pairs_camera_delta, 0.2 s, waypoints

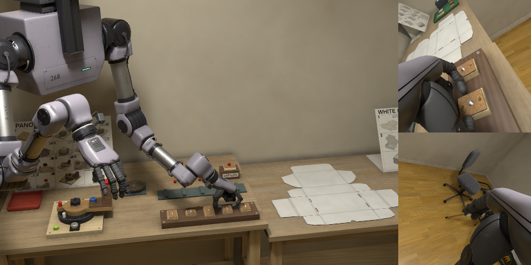R -239 139 1338, 3 92 38, 76 23 -61, 96, tips 15 -12 123, 26 105 124, 5 106 125, -16 106 122, -40 102 103. L 107 289 1925, 2 93 38, -95 14 -28, 21, tips 15 -21 109, 23 -71 110, 5 -43 72, -11 -40 63, -27 -38 57. Base. Camera 1879, -2 -92 -38

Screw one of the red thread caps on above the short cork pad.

L: position x=+0 y=-1 z=+0 grip=-1 thumb thumb_x=+0 thumb_y=+0 thumb_z=+0 index index_x=+0 index_y=+0 index_z=+0 middle middle_x=+0 middle_y=+0 middle_z=+1 ring ring_x=+0 ring_y=+0 ring_z=+1 little little_x=+0 little_y=+1 little_z=+2 | base forward=+0 left=+0 turn_left=+0.0
